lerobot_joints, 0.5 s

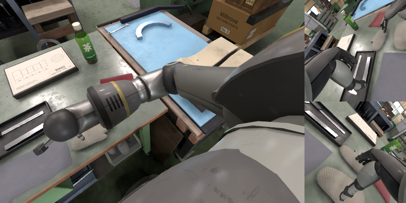R joints 65 17 -84 109 16 -93 83, 508 60 832, 0 0 -100, 100 4 0, 81, tips 13 -10 103, 18 89 104, 3 90 105, -11 90 102, -24 88 86. L joints 57 75 -50 113 81 -52 -7, 550 289 939, 1 0 -100, -77 64 0, 46, tips 13 -10 104, 18 -68 105, 3 -69 105, -10 -69 102, -23 -71 92. Torso joints 223. Camera 189 -41 1308, 44 -32 -84, -59 -81 0
{"right_j1.pos": 65.2, "right_j2.pos": 16.7, "right_j3.pos": -83.9, "right_j4.pos": 109.3, "right_j5.pos": 15.8, "right_j6.pos": -92.9, "right_j7.pos": 83.2, "right_grip.pos": 100, "right_thumb_x.pos": 12.5, "right_thumb_y.pos": -10.4, "right_thumb_z.pos": 103.3, "right_index_x.pos": 17.7, "right_index_y.pos": 89.0, "right_index_z.pos": 104.3, "right_middle_x.pos": 3.3, "right_middle_y.pos": 89.6, "right_middle_z.pos": 105.3, "right_ring_x.pos": -10.5, "right_ring_y.pos": 89.9, "right_ring_z.pos": 102.2, "right_little_x.pos": -23.7, "right_little_y.pos": 87.9, "right_little_z.pos": 85.8, "left_j1.pos": 56.7, "left_j2.pos": 74.6, "left_j3.pos": -49.7, "left_j4.pos": 113.0, "left_j5.pos": 81.2, "left_j6.pos": -51.5, "left_j7.pos": -7.2, "left_grip.pos": 57, "left_thumb_x.pos": 12.8, "left_thumb_y.pos": -9.9, "left_thumb_z.pos": 104.3, "left_index_x.pos": 17.6, "left_index_y.pos": -68.3, "left_index_z.pos": 105.3, "left_middle_x.pos": 3.5, "left_middle_y.pos": -68.6, "left_middle_z.pos": 105.0, "left_ring_x.pos": -10.4, "left_ring_y.pos": -69.4, "left_ring_z.pos": 102.2, "left_little_x.pos": -23.2, "left_little_y.pos": -71.2, "left_little_z.pos": 91.8, "t1.pos": 222.6}

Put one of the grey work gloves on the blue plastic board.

{"right_j1.pos": 63.5, "right_j2.pos": 16.9, "right_j3.pos": -85.0, "right_j4.pos": 108.6, "right_j5.pos": 13.5, "right_j6.pos": -91.3, "right_j7.pos": 83.7, "right_grip.pos": 100, "right_thumb_x.pos": 12.5, "right_thumb_y.pos": -10.3, "right_thumb_z.pos": 103.3, "right_index_x.pos": 17.8, "right_index_y.pos": 89.0, "right_index_z.pos": 104.3, "right_middle_x.pos": 3.3, "right_middle_y.pos": 89.6, "right_middle_z.pos": 105.3, "right_ring_x.pos": -10.6, "right_ring_y.pos": 89.9, "right_ring_z.pos": 102.2, "right_little_x.pos": -23.7, "right_little_y.pos": 87.8, "right_little_z.pos": 85.8, "left_j1.pos": 56.7, "left_j2.pos": 74.5, "left_j3.pos": -49.7, "left_j4.pos": 113.0, "left_j5.pos": 81.2, "left_j6.pos": -51.5, "left_j7.pos": -7.2, "left_grip.pos": 57, "left_thumb_x.pos": 12.3, "left_thumb_y.pos": -9.6, "left_thumb_z.pos": 103.9, "left_index_x.pos": 17.6, "left_index_y.pos": -68.1, "left_index_z.pos": 105.3, "left_middle_x.pos": 3.4, "left_middle_y.pos": -68.9, "left_middle_z.pos": 104.7, "left_ring_x.pos": -10.4, "left_ring_y.pos": -69.4, "left_ring_z.pos": 102.2, "left_little_x.pos": -23.3, "left_little_y.pos": -71.0, "left_little_z.pos": 91.8, "t1.pos": 222.5}
